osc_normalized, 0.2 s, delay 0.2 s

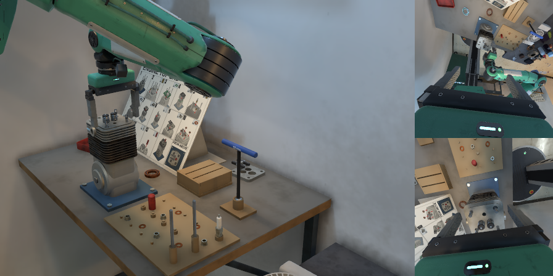R 387 -127 225, 0 0 -100, -97 25 -1, 110. L 604 -60 558, -55 -7 -83, -1 -100 9, 110. Base. Camera -347 -987 610, 74 56 -38, 60 -80 -1

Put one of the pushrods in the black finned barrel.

[-0.082, -0.342, -0.063, 0.000, 0.000, 0.000, -0.27, -0.002, -0.005, 0.001, 0.000, 0.000, 0.000, -1.00, 0.000, 0.000, 0.000]
